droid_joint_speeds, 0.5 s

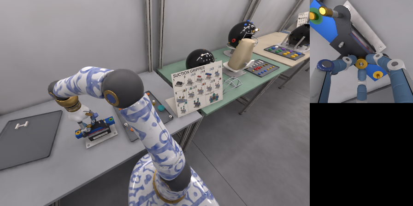R joints -18 28 18 89 -9 65 -69, 479 253 119, 0 0 -100, -29 96 0, 22, tips 0 -19 146, 18 8 146, -15 10 146. Torso joints 513. Base. Head -30 47. Camera 9 111 657, 59 -34 -73, -50 -87 0

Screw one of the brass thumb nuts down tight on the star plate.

[0.30, 0.06, 0.43, 0.01, -0.23, 0.03, -1.83, 0.82, 0.000, -0.003, 0.002, -0.003, 0.002, 0.000, -0.001, -0.002, 0.002, 0.000, 0.000, 0.000, 0.000, 0.00, 0.00]
